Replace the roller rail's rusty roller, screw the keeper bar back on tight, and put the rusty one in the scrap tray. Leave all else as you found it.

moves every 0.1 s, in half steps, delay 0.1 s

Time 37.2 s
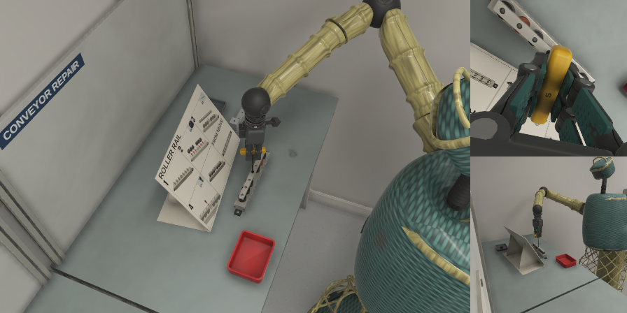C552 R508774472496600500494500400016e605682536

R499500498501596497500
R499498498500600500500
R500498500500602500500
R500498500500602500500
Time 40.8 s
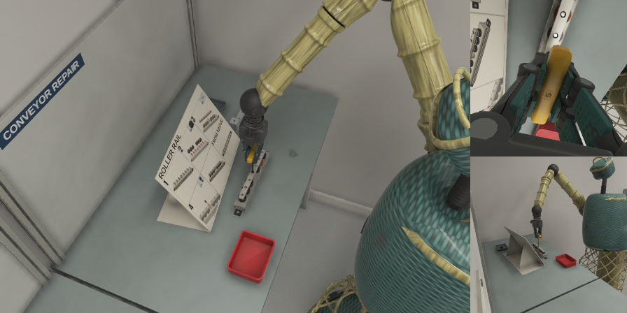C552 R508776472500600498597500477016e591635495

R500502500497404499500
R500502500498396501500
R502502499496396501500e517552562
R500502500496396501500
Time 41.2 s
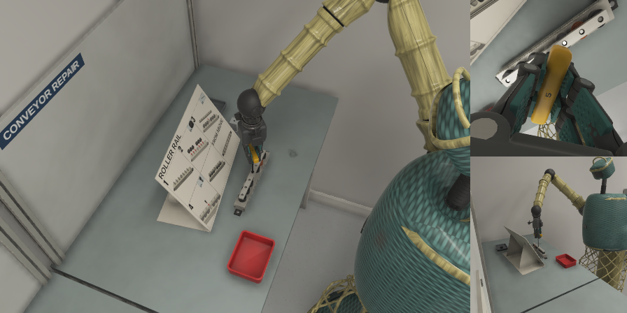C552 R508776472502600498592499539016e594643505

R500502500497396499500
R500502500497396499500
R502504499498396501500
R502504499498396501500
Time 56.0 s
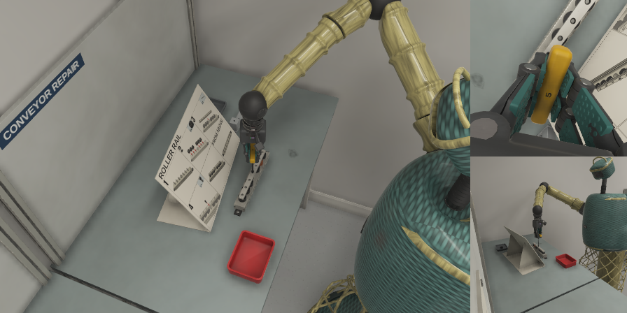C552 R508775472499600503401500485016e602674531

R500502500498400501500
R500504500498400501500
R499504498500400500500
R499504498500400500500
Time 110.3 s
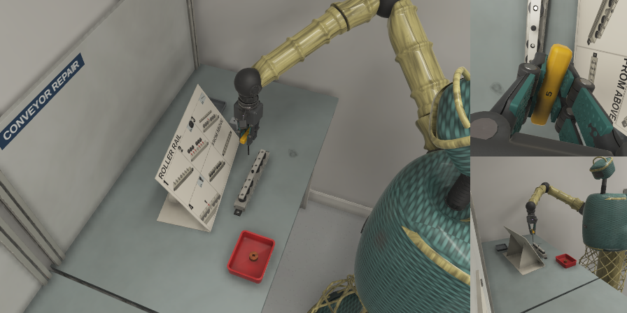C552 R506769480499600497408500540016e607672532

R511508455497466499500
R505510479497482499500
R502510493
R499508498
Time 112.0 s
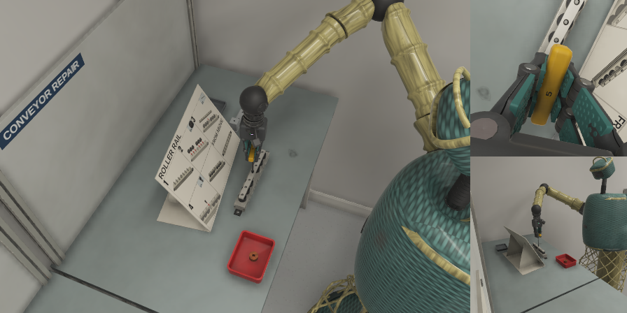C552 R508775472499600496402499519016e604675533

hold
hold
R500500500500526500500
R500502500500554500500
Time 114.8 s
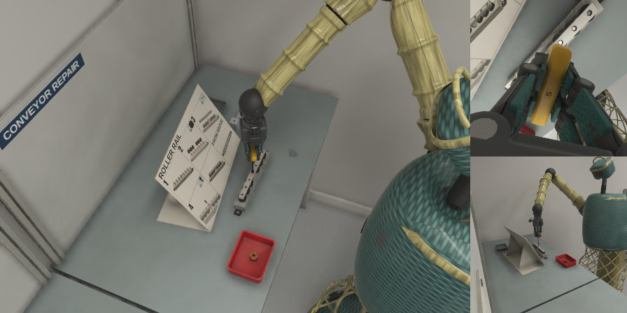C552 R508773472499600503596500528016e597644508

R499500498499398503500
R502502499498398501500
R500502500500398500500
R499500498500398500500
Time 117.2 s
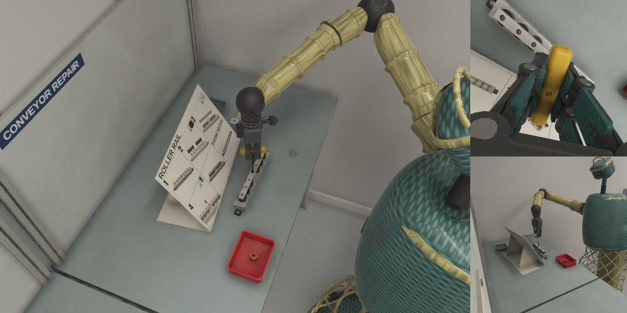C552 R508773472504600500517500401016e602689538

hold
hold
hold
R499502498
hold
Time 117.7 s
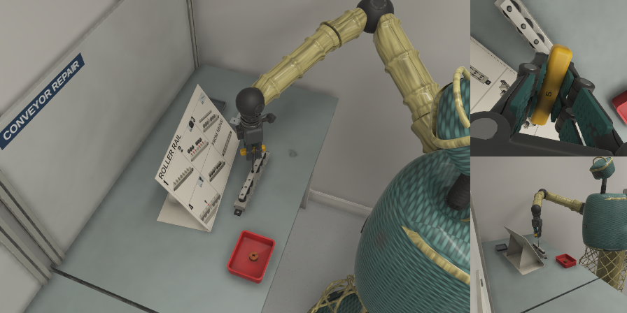C552 R508774472504600501522500403016e602689538

R500504500
R500504500
R500506500
R499508498
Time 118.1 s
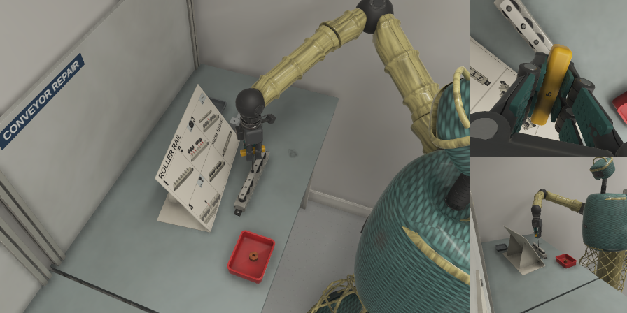C552 R508774472504600501522500402016e602690538

hold
R502502499
hold
hold
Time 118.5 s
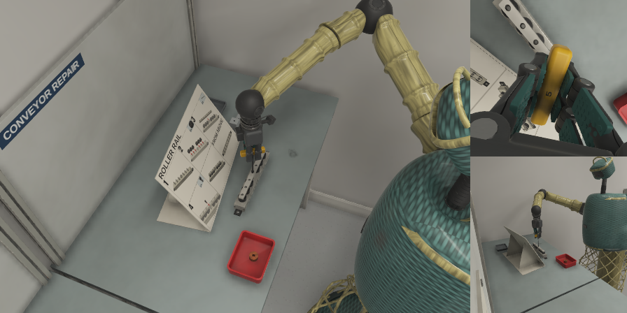C552 R508775472503600501522500402016e602690538

R499502498500524500500
R499502498500552500500
R499502498500578500500
R497502499500596500500e500490496
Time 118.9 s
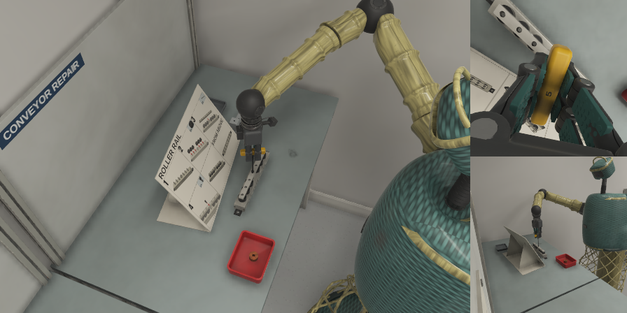C552 R508775472503600500496500400016e602688537

R498502501499604498500
R500502500500604500500
R500502500500604500500
R499502498502604499500
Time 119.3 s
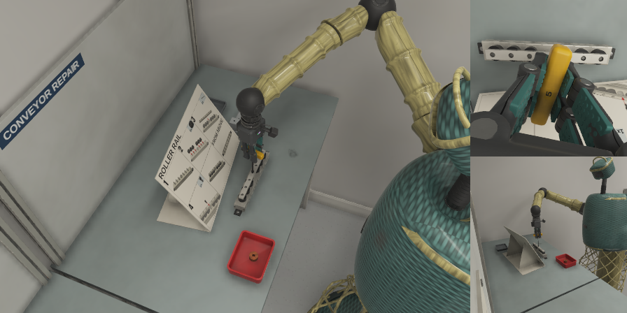C552 R508775472502600497427500432016e604684536

R499502498502604499500
R499502498500600500500
R500502500500598500500
R500502500500598500500
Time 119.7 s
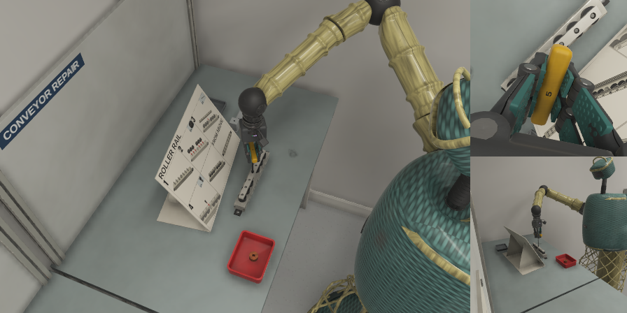C552 R508776472500600497400500504016e604677534

R500502500500600500500
R499502498502600499500e496472484
R497502499502598499500
R498502501500598500500
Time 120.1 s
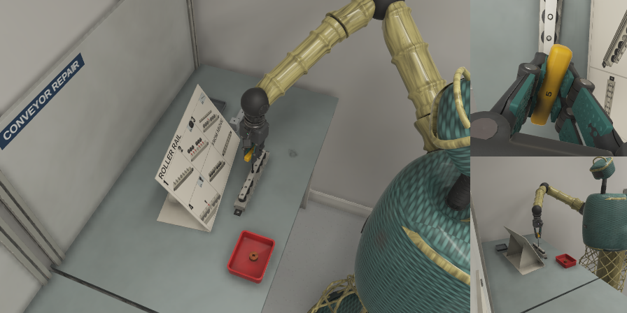C552 R508776472497600498424499565016e604672531

R500502500500600500500
R499502498502600499500
R499502498502600499500
R499502498502602499500
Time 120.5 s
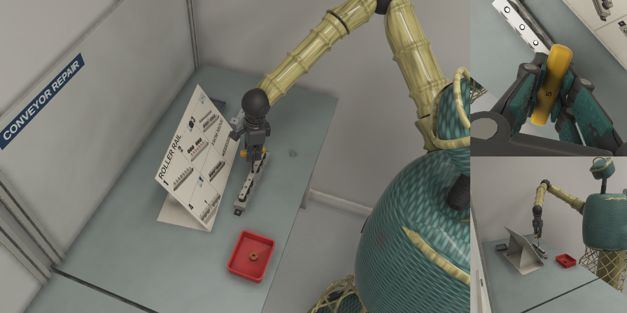C552 R508776472497600500500500600016e602662524

R500502500500602500500
R500502500500604500500
R497502499502604499500
R497502499502604499500
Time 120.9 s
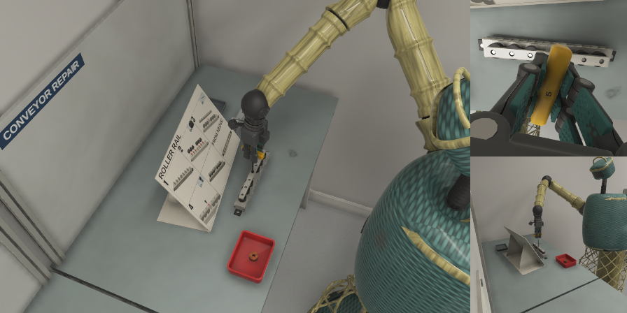C552 R508776472498600502571500570016e598652516

R499502498502604499500
R500502500502604499500
R500502500502596499500
R500502500502584499500
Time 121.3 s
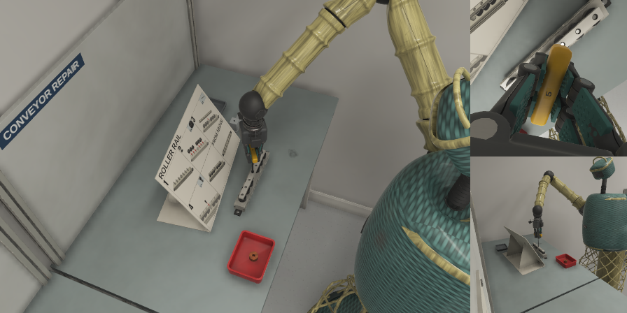C552 R508776472500600503600500499016e594642505

R500498500502556499500
R500490500502516499500
R500484500502482499500
R500488500500458500500
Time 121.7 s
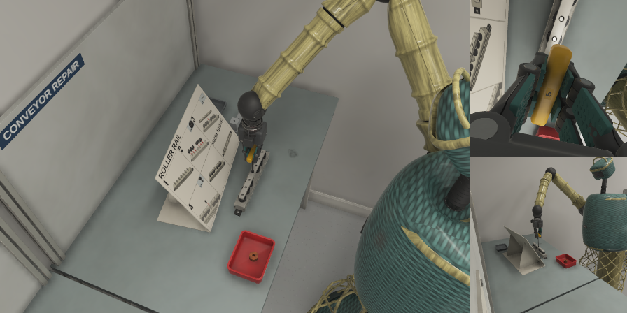C552 R508775472502600504595500469016e593639501

R499496498500434500500
R498500501500414500500
R500500500498402501500
R500500500498398501500
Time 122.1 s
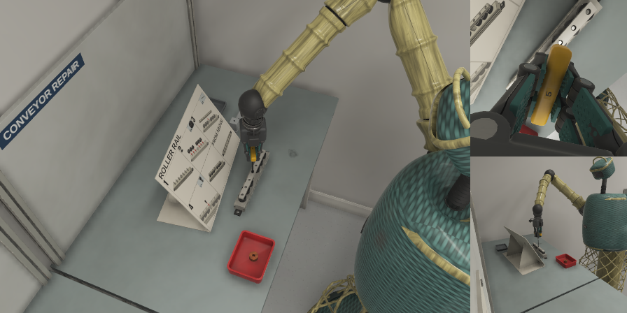C552 R508774472500600504597499524016e597647511

R502500499500398500500
R499500498500400500500
R499500498500400500500
R500502500500398500500
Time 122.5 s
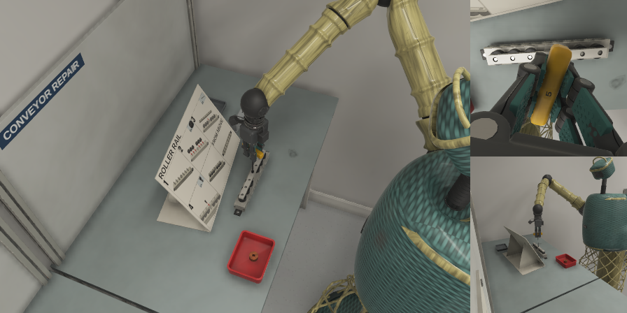C552 R508773472497600503552499585016e601657521

R502502499498398501500
R499500498498398501500
R499500498500398500500
R499500498500398500500
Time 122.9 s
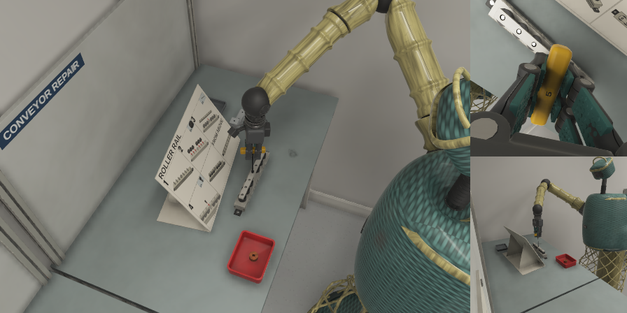C552 R508774472496600500476499597016e604667528

R500500500500398500500
R500500500500398500500
R500500500500398500500
R499500498500398500500
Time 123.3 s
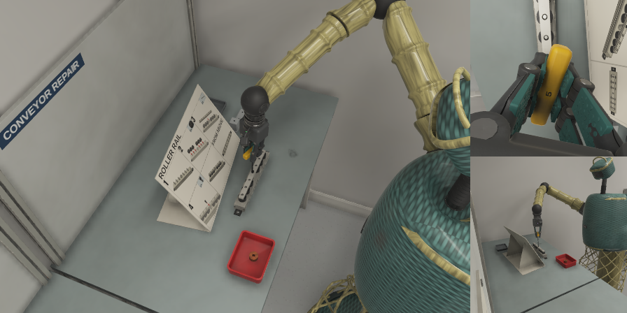C552 R508774472498600498414499552016e605675533

R499500498500398500500
R498500501500398500500
R500500500500398500500
R499500498499398498500
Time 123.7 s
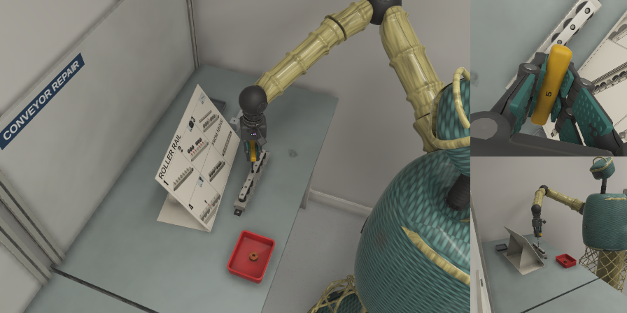C552 R508774472500600497403500476016e604682536

R499500498500398500500
R499500498500398500500
R501500497500398500500
R500500500500398500500
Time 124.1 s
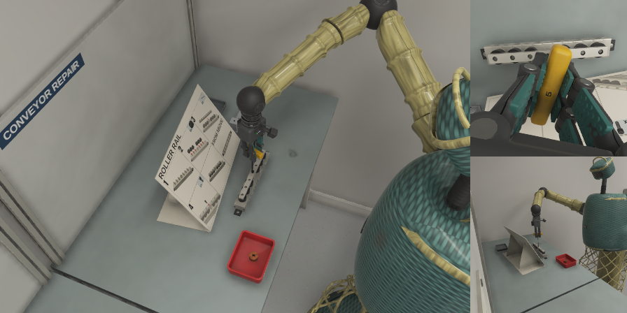C552 R508774472503600498448500414016e603687537

R500500500500404500500e497526508
R499500498500412500500
R499500498500436500500
R499502498500470500500
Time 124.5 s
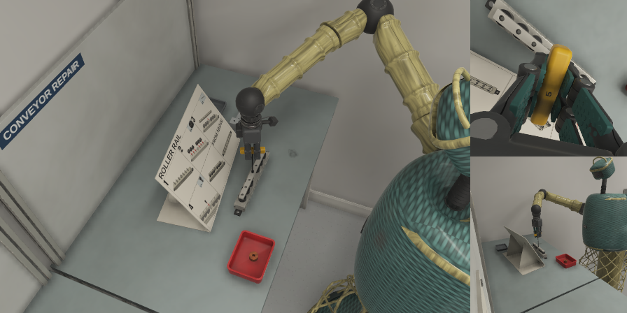C552 R508774472503600501515500401016e602691538

R501502497
R502502499
R500506500
R499510498
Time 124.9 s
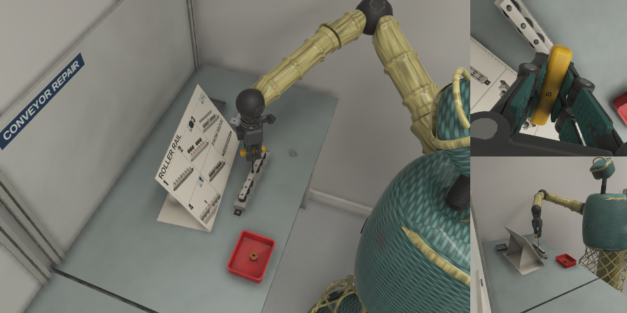C552 R508775472503600501522500403016e602691538

R499508498
hold
hold
R500502500500524500500
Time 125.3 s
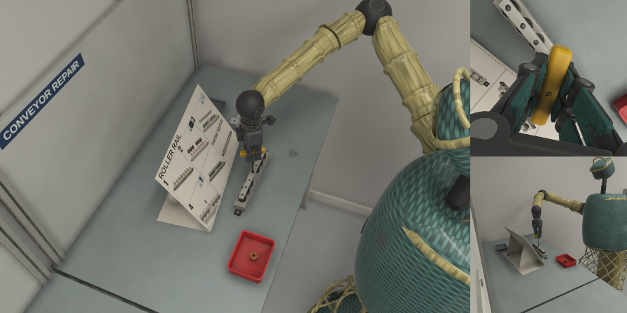C552 R508776472503600501522500403016e602692538

R500502500500552500500
R500502500500578500500
R500502500500596500500
R499502498500604500500
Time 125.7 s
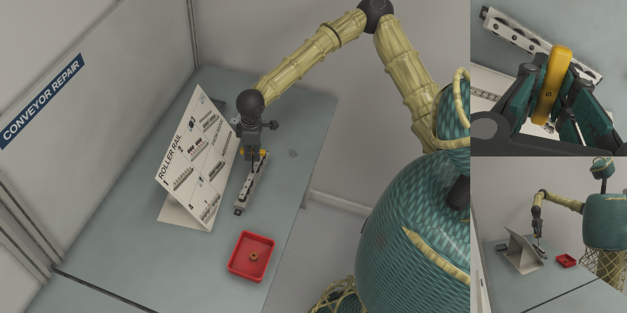C552 R508776472503600499468500405016e603689538

R499502498502604499500e503484497
R499502498502604499500
R500502500500604500500
R500502500500602500500
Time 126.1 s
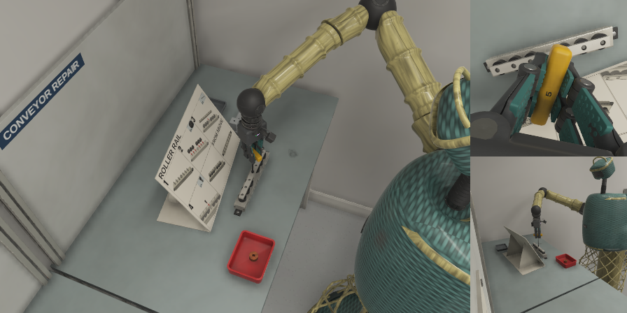C552 R508776472501600497409500458016e603684536

R500502500500600500500
R500502500500598500500
R500502500500598500500
R500502500500600500500
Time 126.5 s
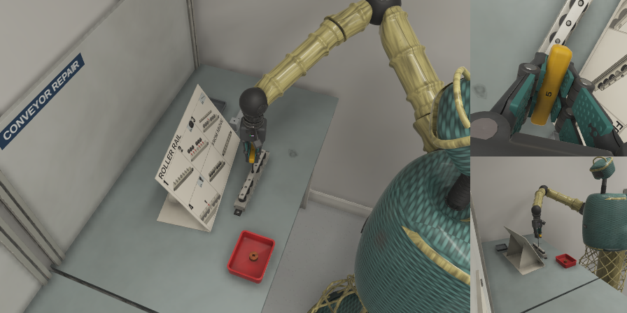C552 R508776472499600497403500523016e604680535

R499502498500600500500
R499502498501598497500
R497502499501598497500e494470483
R500502500500598500500
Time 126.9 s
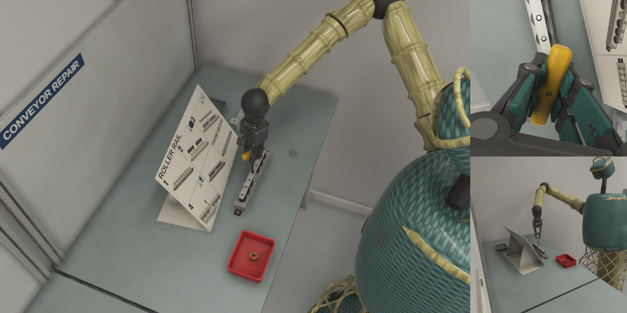C552 R508776472497600499454500589016e603671530

R500502500500600500500
R500502500500600500500
R499502498502602499500
R499502498502604499500
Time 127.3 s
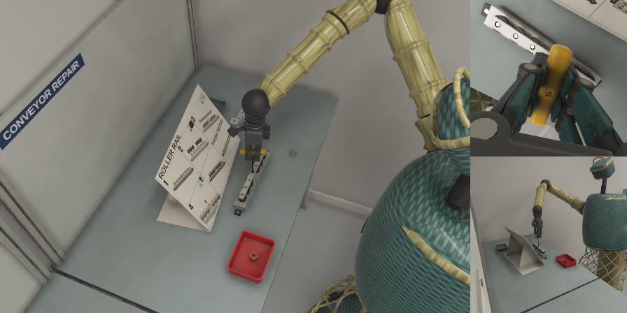C552 R508776472497600501529500596016e602662525

R499502498502604499500
R499502498502604499500
R500502500500604500500
R500502500500604500500
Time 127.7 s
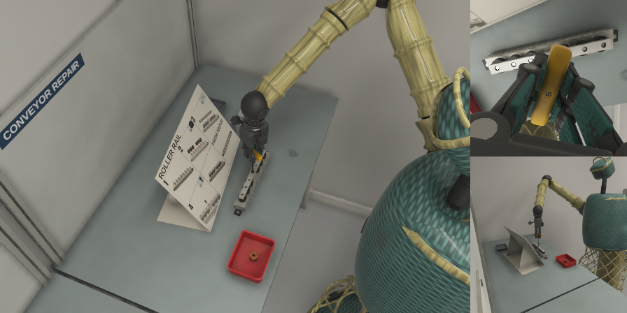C552 R508776472498600503589500546016e598653516

R500502500502604499500
R499502498501596497500
R497502499501584497500
R499498498502556499500
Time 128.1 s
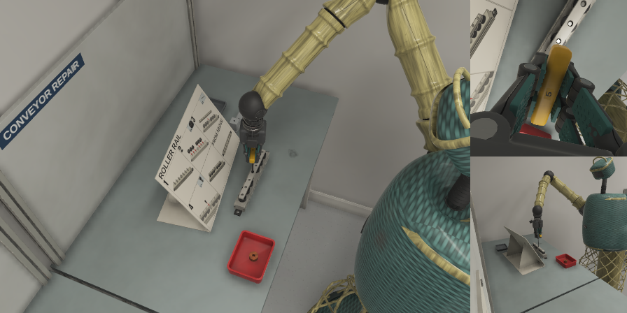C552 R508776472501600503597500475016e594644506

R500490500500516500500
R500484500500482500500
R500488500500458500500
R500496500500436500500
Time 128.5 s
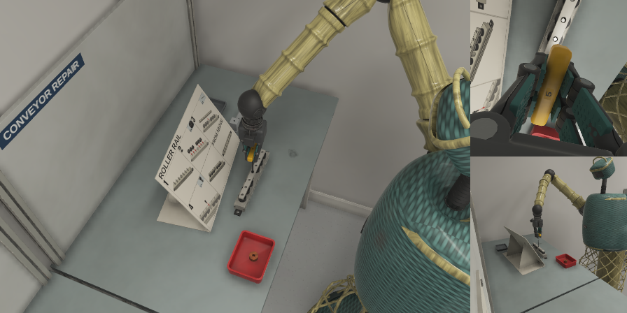C552 R508774472501600504598500482016e595644507

R498500501500414500500
R500500500498402501500
R500500500498398501500
R500500500498398501500
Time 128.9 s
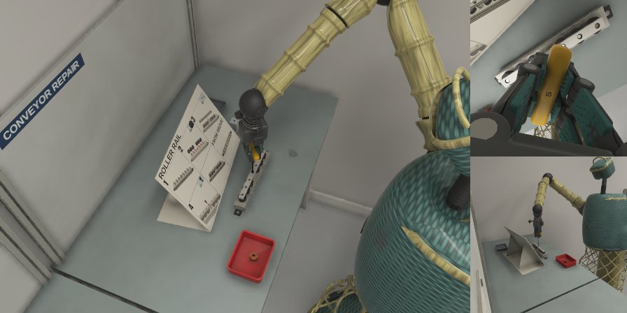C552 R508774472499600503586500551016e599653517

R499500498500398500500
R499500498501398502500
R501502497498398501500
R502500499500398500500
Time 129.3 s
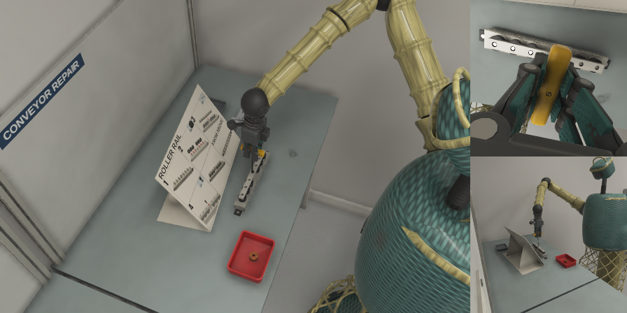C552 R508774472497600501525500597016e603663525

R500500500500398500500
R499500498500398500500
R499500498498398501500
R500500500498398501500
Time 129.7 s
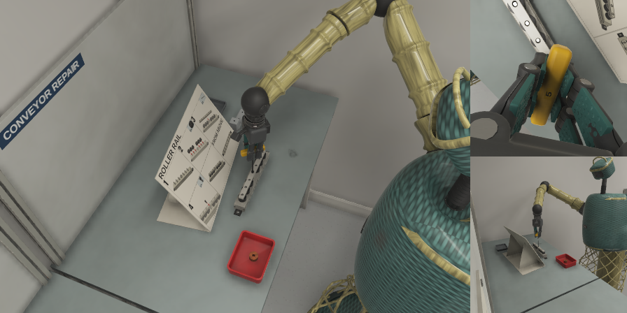C552 R508774472497600499449500586016e605671531

R500500500500398500500
R499500498500398500500
R499502498500398500500
R498500501500398500500
